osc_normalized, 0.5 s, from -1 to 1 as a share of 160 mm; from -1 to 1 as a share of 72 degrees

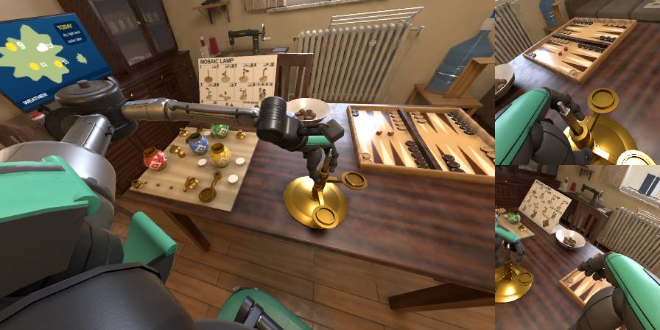R 512 -229 346, -10 37 -92, 73 66 19, 96, tips 15 -12 123, 21 106 124, 4 106 125, -13 107 122, -28 104 102. L 474 82 133, -7 -33 -94, -98 21 0, 39, tips 14 -20 124, 24 -74 125, 6 -74 125, -10 -41 62, -22 -40 56. Base. Head 35 37. Camera 154 50 476, 52 46 -72, 57 -81 -11

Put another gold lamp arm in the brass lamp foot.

[0.000, 0.000, 0.000, 0.000, 0.000, 0.000, -1.00, 0.000, 0.000, 0.000, 0.000, 0.000, 0.000, 0.000, 0.000, 0.000, 0.000, 0.000, 0.000, 0.000, 0.000, 0.000, 0.006, 0.044, 0.108, 0.000, 0.000, 0.000, 0.18, 0.000, 0.000, 0.000, 0.000, 0.000, 0.000, 0.000, 0.000, 0.000, 0.001, -0.001, 0.019, -0.001, 0.000, 0.010, 0.000, 0.000, 0.000, 0.000, 0.000]
